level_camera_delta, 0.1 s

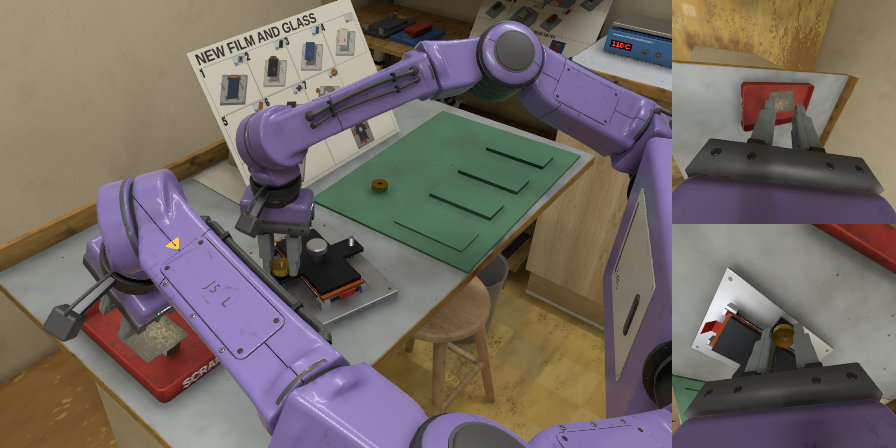R -82 597 711, 0 100 0, -99 0 15, 28. L -240 495 501, -38 86 33, -65 -50 57, 26. Base. Camera 654, 0 59 80, 100 0 0

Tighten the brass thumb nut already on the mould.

R500500499500500500516 L500500500 B500500500
